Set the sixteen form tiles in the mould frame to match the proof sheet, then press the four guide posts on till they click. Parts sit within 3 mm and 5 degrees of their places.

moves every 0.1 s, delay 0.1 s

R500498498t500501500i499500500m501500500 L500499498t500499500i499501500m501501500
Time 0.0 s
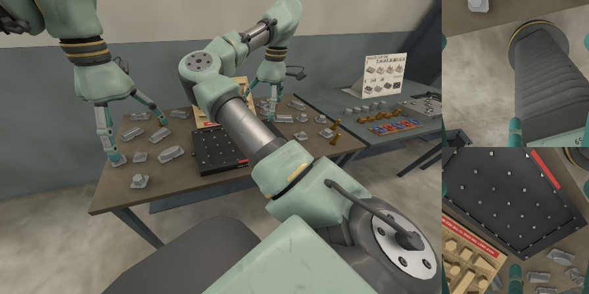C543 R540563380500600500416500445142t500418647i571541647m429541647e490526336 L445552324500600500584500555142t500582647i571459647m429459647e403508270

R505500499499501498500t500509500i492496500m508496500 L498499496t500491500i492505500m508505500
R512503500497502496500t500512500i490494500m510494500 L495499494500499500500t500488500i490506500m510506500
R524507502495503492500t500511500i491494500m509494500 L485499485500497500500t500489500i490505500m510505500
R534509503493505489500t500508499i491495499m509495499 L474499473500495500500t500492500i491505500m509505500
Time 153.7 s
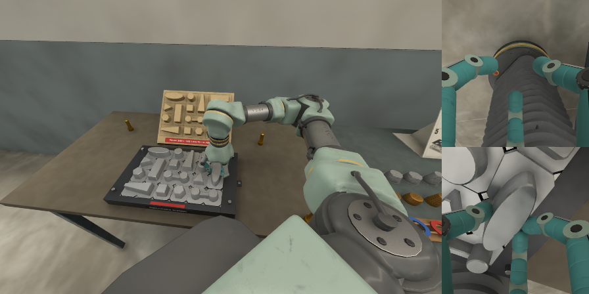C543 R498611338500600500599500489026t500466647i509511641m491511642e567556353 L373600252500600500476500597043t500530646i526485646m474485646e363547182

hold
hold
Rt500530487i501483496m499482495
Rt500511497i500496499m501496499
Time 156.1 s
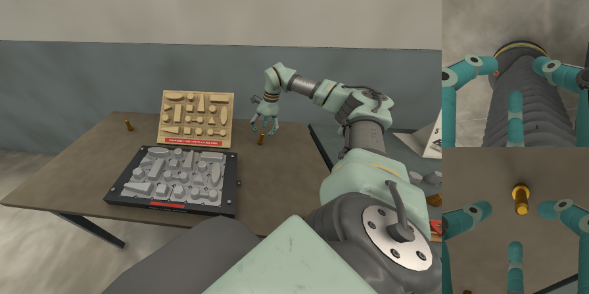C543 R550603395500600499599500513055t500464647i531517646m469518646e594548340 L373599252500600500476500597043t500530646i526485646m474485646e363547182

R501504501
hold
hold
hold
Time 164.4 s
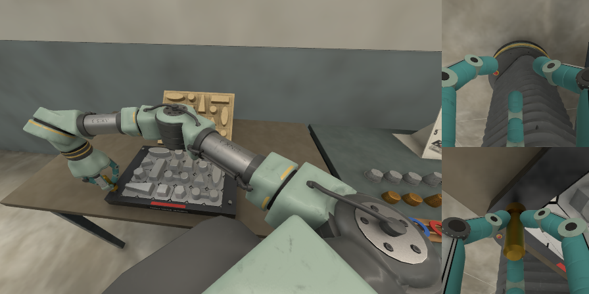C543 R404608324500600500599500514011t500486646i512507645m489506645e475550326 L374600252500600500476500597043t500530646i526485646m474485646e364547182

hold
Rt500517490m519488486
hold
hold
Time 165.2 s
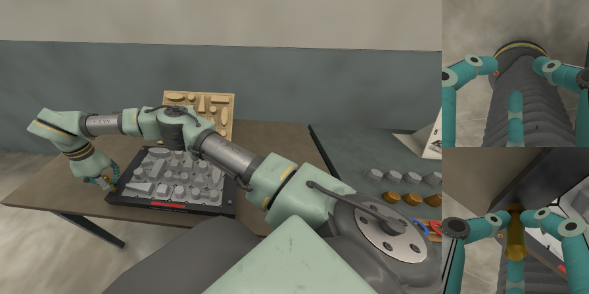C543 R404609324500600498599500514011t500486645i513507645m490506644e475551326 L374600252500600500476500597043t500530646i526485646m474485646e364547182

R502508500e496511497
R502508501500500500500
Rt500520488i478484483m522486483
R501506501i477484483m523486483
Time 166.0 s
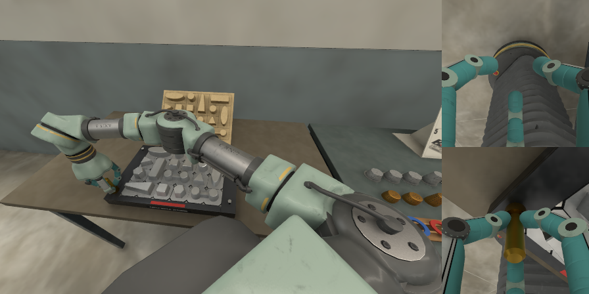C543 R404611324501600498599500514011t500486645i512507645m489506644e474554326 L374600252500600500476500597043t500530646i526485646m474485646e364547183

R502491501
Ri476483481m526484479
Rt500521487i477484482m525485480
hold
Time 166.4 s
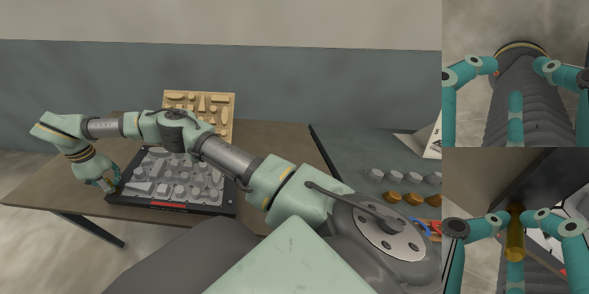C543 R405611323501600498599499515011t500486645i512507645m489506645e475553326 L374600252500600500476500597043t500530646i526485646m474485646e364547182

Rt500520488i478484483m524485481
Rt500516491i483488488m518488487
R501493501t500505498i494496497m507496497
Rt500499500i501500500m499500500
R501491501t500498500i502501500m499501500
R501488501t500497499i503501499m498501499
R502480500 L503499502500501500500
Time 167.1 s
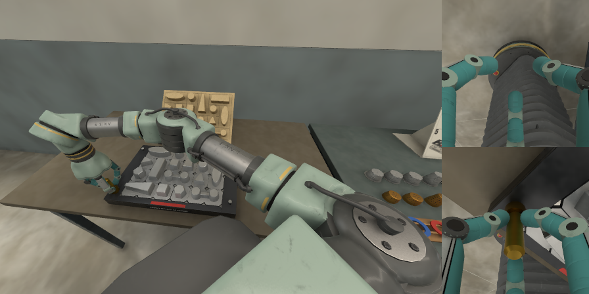C543 R404610323501600498599500514016t500484646i514507646m486508646e475552326 L374599252500600500476500597043t500530646i526485646m474485646e364547182

R502470500i502501500 L507499505500503500500
R503461499m500500499 L517498514500507500500
R505459500 L528498523500512501500
R516465501500499500500 L539498534500518501500
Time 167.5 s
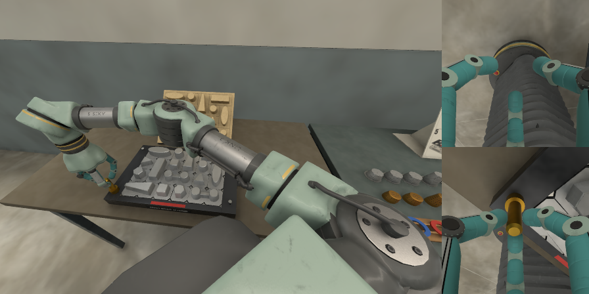C543 R404601324501600498599500514020t500482645i516508645m485509645e475546326 L376600254500600500480500598043t500530646i526485646m475485646e364546185

R529475503500498500500t500499501i501501501m498501501 L547499541500521500500
R547487505500496500500t500498501i502502501m497502501 L551499545500523500500
R560494506500495500500t500498501i502502501m497502501 L553498546500524500500
R570498506500494500500t500498501m497502501e557507543 L553498546500525500500
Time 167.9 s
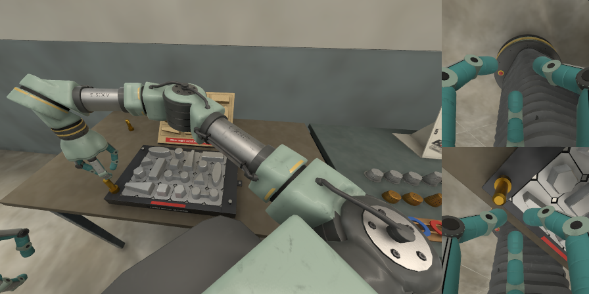C543 R413591325500600499599500517022t500481646i517509646m484509645e483540333 L391600267500600500504500600043t500530646i526485646m474485646e361545205

R574499506500494500500e560508539 L552498544500524499500
R575499506500493500500e562507534 L546499539500521499500
R575499506500493500500e562504528 L538499532501517500500
R574499506500493499500e564505524 L525499522501512500500e511495533
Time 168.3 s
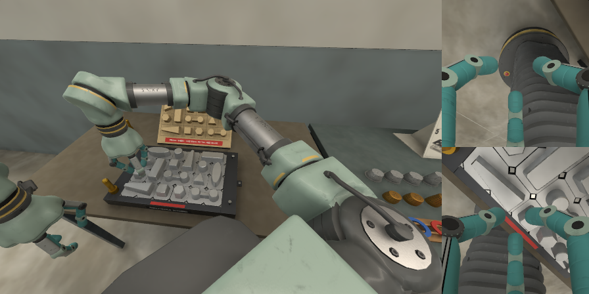C543 R437591327499600499597501524026t500479646i518510646m482511646e504542347 L409599283500600499533501594043t500530646i526485646m474485646e364543230

R574500506500494499500 L514499512501507500500
R574499506500493499500 L506498504
R574500506500493499500 L503499500
R574499506500493499500
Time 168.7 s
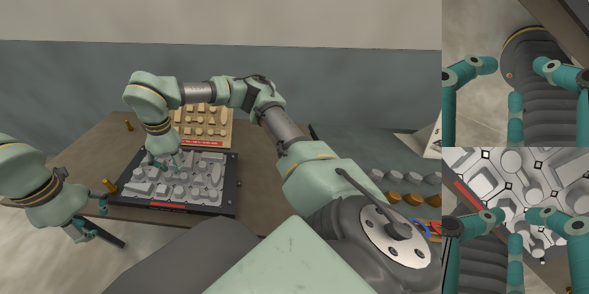C543 R464591329499600500595501532026t500479646i518510646m481511646e528543355 L415600289500600500544500590043t500530646i526485646m474485646e367542238

R572499506500494499500
R566499505500494500500
R555499504500495500500
R538499503
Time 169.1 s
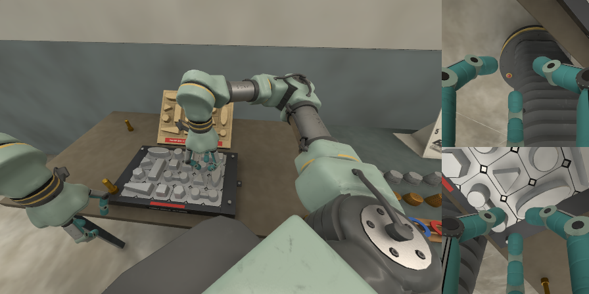C543 R489591331499600500592501540026t500479646i518510646m481511646e555543355 L415600289500600500544500590043t500530646i526485646m474485646e367542239

R521499501500498499500
R509499500
hold
hold
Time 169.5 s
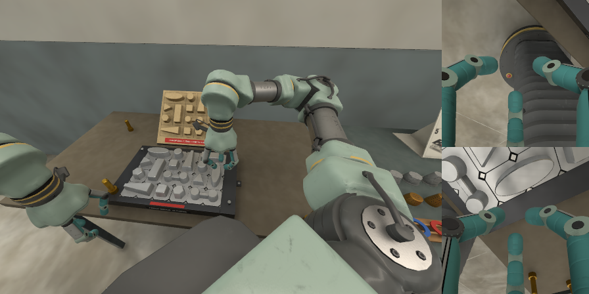C543 R500591332499600500590501543026t500479646i518510646m481511646e566543353 L415600289500600500544500590043t500530646i526485646m474485646e366542239

hold
hold
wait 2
R498499498 L499499499
hold
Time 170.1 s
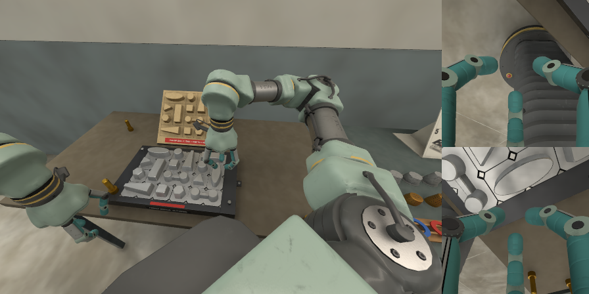C543 R500591332500600500590500543026t500479646i518510646m481511646e566543353 L415600289500600500544500590043t500530646i526485646m474485646e367542239

hold
hold
R500499499
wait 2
B500500497
B500501491
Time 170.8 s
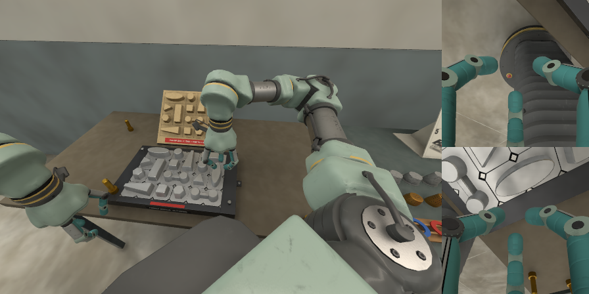C543 R499591332500600500590500543026t500479646i518510646m481511646e565543353 L415600289500600500544500590043t500530646i526485646m474485646e367542238

B500501483
B500502476
B500502469
B500503461
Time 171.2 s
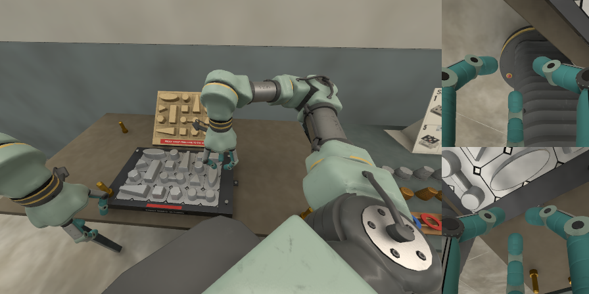C543 R499591332500600500590500543026t500479646i518510646m481511646e566543353 L415600289500600500544500590043t500530646i526485646m474485646e367542239

B500503454
B500504448
B500504442
B500505436
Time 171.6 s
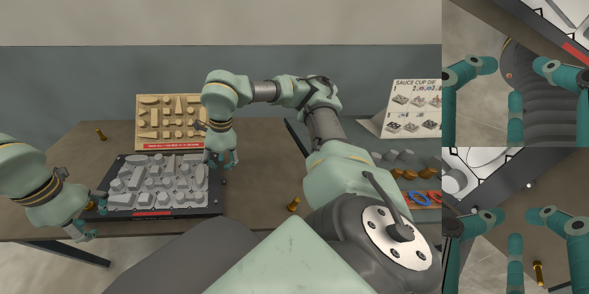C543 R499591332500600500590500543026t500479646i518510646m481511646e568543352 L415600289500600500544500590043t500530646i526485646m474485646e367542241

B500505431
B500505427
B500505423
B501506419
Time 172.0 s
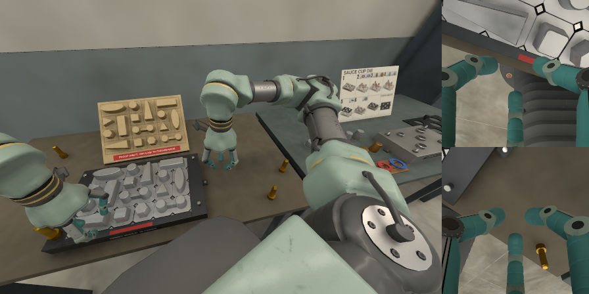C543 R499591332500600500590500543026t500479646i518510646m481511646e566543353 L415600289500600500544500590043t500530646i526485646m474485646e367542239

B501506416
B500506414
B500506413
B500507412
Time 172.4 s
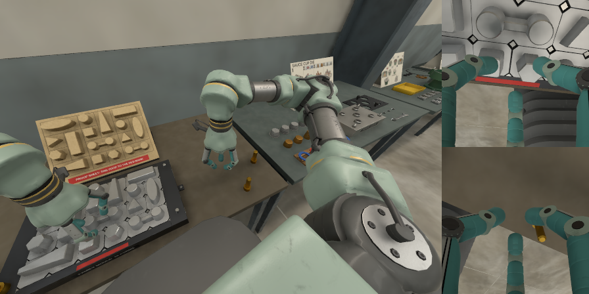C543 R499591332500600500590500543026t500479646i518510646m481511646e566543353 L415600289500600500544500590043t500530646i526485646m474485646e367542238

B500507412
B500506412
L500499498 B501506413
B501506414
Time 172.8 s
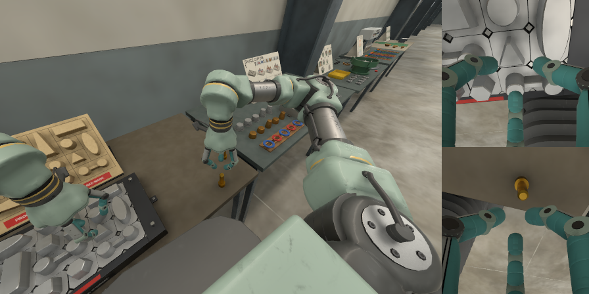C543 R499591332500600500590500543026t500479646i518510646m481511646e566543353 L415600289500600500544500590043t500530646i526485646m474485646e367542239

B500506417
B500506420
B500506424
B500505428
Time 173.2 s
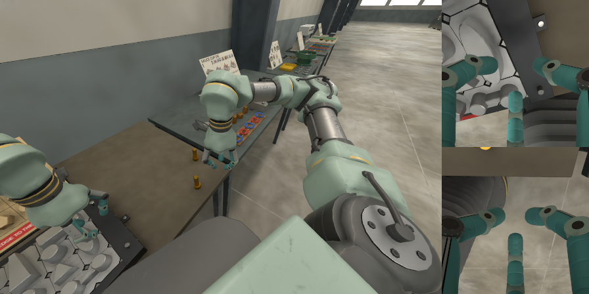C543 R499592332500600500590500543026t500479646i518510646m481511646e566543353 L415600289500600500544500590043t500530646i526485646m474485646e367542238

B500505433
B500504438
B500504443
B500504449
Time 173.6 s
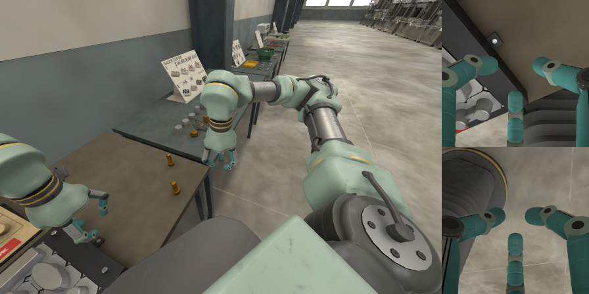C543 R499591332500600500590500543026t500479646i518510646m481511646e565543353 L415600289500600500544500590043t500530646i526485646m474485646e367542238

B500504456
B500503463
B500502470
B500501478
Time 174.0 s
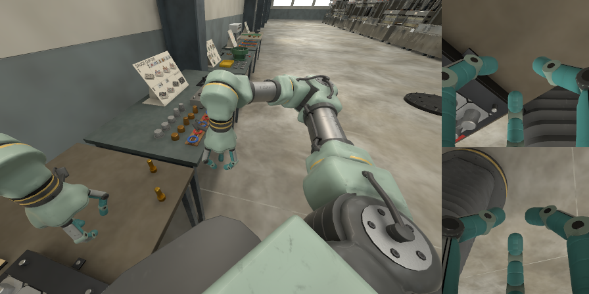C543 R499591332500600500590500543026t500479646i518510646m481511646e565543353 L415600289500600500544500590043t500530646i526485646m474485646e367542238

B500501485
hold
hold
hold
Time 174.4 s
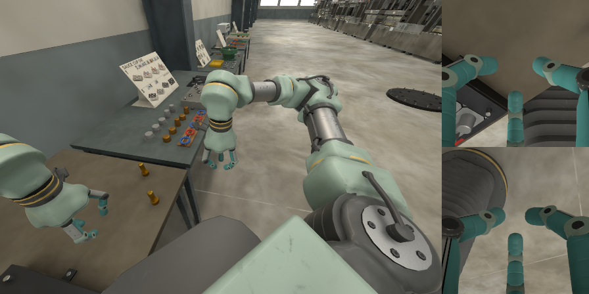C543 R499591332500600500590500543026t500479646i518510646m481511646e565543353 L415600289500600500544500590043t500530646i526485646m474485646e366542238

hold
hold
L501499502t500499500i499501500m501500500
L501499507t500495500i496502500m504502500
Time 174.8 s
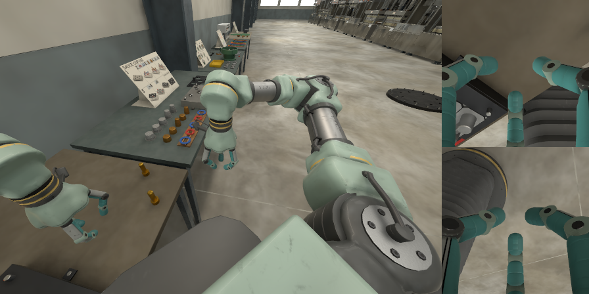C543 R499591332500600500590500543026t500479646i518510646m481511646e565543353 L415600289500600500544500590043t500530646i526485646m475485646e367542238

L502499520
L503499534t500496500i496502500
L504499550t500497499i496502499m504502499
L505498561500501500500t500490497i487507495m512507495
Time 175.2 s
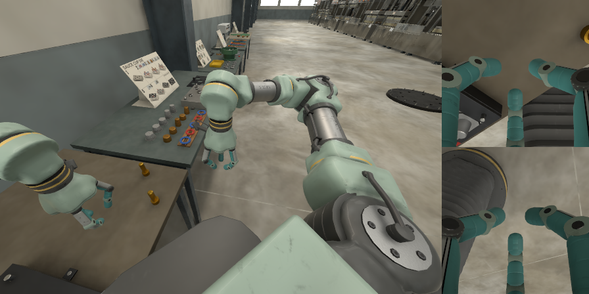C543 R499591332500600500590500543026t500479646i518510646m481511646e565543353 L416600298500600500544500590034t500525646i522487646m478487646e369542244

L505498567t500497499i497502499m503502499
L506498568t500493498i491505497m508505497
L505499568t500505502i506497503m494497503
L505499567t500505502
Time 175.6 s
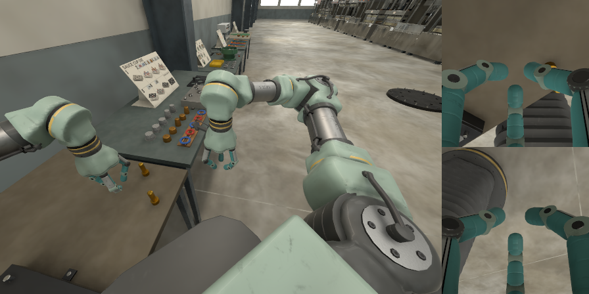C543 R499591332500600500590500543026t500479646i518510646m481511646e565543353 L418600322500600499544501590018t500518644i514492644m485492644e379540260

L504501562
L504503555502501500500
L503509540
L502513524
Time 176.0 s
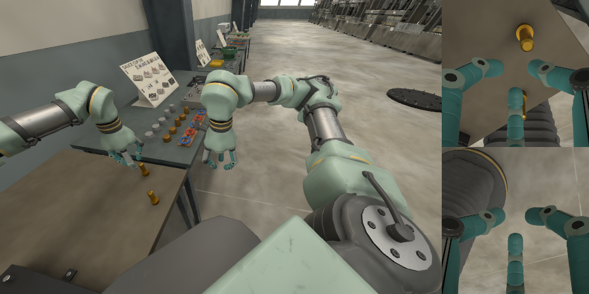C543 R499591332500600500590500543026t500479646i518510646m481511646e565543353 L419601344501600499545500589031t500524647i520489647m480488646e394540276

L500513510
L500508503
hold
hold
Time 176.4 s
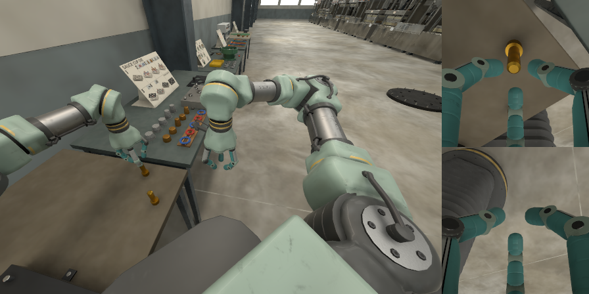C543 R499591332500600500590500543026t500479646i518510646m481511646e565543353 L419605349500600500545500589031t500524647i520488647m479488646e399543280

L500499498
hold
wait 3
L499502498
L499507497
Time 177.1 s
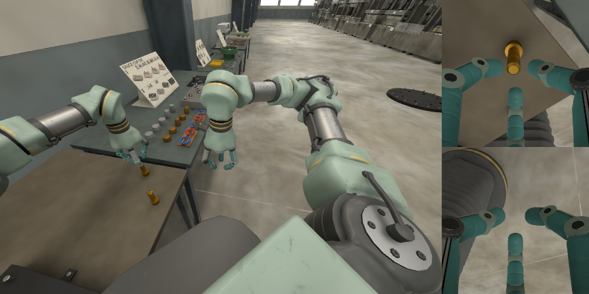C543 R499591332500600500590500543026t500479646i518510646m481511646e565543353 L420606349500600500545499589031t500524647i520488647m479488646e399544280

L499516497
L499523497
L499528497
L500529497
